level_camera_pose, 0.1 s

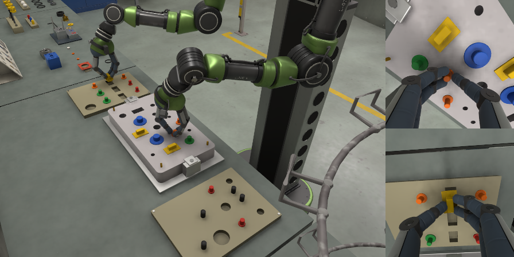R -342 625 1107, 0 100 0, 80 0 60, 8, tips 0 -12 145, 12 13 146, -12 13 147. L -58 612 737, 5 100 -1, -96 5 26, 5, tips 0 12 145, 12 -10 146, -12 -11 146. Base. Camera 668, 0 64 77, 100 0 0
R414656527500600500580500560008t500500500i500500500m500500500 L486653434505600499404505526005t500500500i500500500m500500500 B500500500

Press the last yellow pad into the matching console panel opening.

R417647524500600500569500573000t500506498i500495498m500494498 L486651434505600499404505527016t500505500i500492501m500493501
